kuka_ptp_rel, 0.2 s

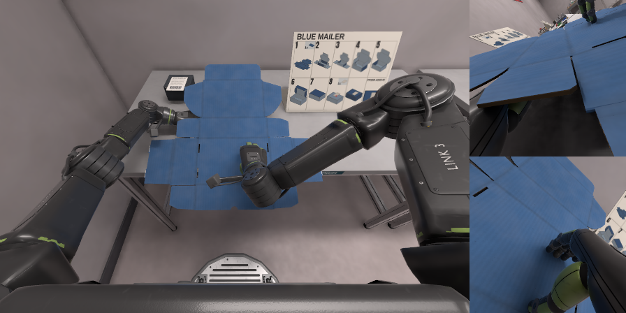R joints 96 18 -121 129 -155 91 -56, 424 -35 841, 31 1 -95, 95 2 31, 79, tips 14 -1 124, 21 93 125, 4 93 124, -13 95 122, -27 95 106. L joints 64 21 -56 31 124 -74 -93, 613 128 799, 6 -47 -88, -12 87 -47, 29, tips 55 -104 74, 26 -143 97, 5 -153 102, -18 -145 97, -40 -123 85. Torso joints 348. Base. Head 0 52. Camera 96 1 1310, 61 0 -79, 0 -100 0

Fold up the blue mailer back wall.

R: PTP_REL {A1 0.41, A2 0.69, A3 0.69, A4 -0.58, A5 2.08, A6 -2.01, A7 -1.23}
R: GRIP(78.1)
L: GRIP(29.5)
